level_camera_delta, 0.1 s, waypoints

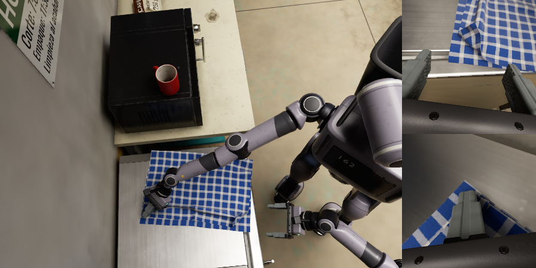R -304 1372 261, -58 59 -57, -70 0 71, 0. L 191 1283 214, -83 54 11, 13 0 99, 94. Camera 2242, -5 91 41, 100 6 0

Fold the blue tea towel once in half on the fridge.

R499502500500501499500 L499501501500500500501
